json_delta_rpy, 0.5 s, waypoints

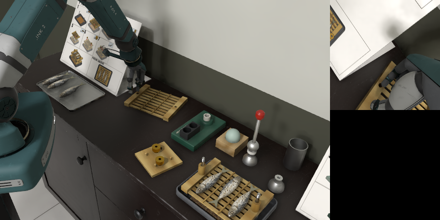R 390 454 895, -17 -22 -96, 59 76 -27, 19, tips 15 23 125, 15 71 125, 6 43 74. Base. Camera 343 -625 1597, 12 79 -60, 99 -15 1

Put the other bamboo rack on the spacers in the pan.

{"arm": {"position": {"x": -1.2, "y": -0.5, "z": -10.7}, "rotation": {"roll": 0.0, "pitch": 0.0, "yaw": 0.5}, "thumb": {"thumb_x": -0.2, "thumb_y": -0.3, "thumb_z": 0.2}, "index": {"index_x": -0.2, "index_y": -0.5, "index_z": -0.1}, "middle": {"middle_x": -0.4, "middle_y": 0.4, "middle_z": 0.1}}}
